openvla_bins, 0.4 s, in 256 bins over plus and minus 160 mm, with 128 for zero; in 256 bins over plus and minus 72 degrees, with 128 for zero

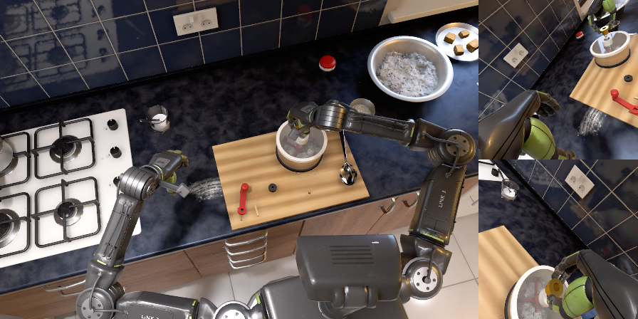R 184 -92 1236, 4 46 89, -48 -77 42, 25, tips 15 27 124, 24 66 125, 6 66 125, -10 43 56, -22 42 51. L -173 51 1129, 9 43 90, -28 88 -40, 73, tips 15 -2 125, 21 -90 125, 4 -91 125, -13 -91 121, -28 -90 109. Base. Camera 1263, -4 -45 -89

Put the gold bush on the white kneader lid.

141 116 134 129 128 129 27 128 128 128 128 128 128 128 128 128 128 128 128 128 128 128 128 128 128 128 128 128 193 128 128 128 128 128 128 128 128 128 128 128 128 128 128 128 128 128 128
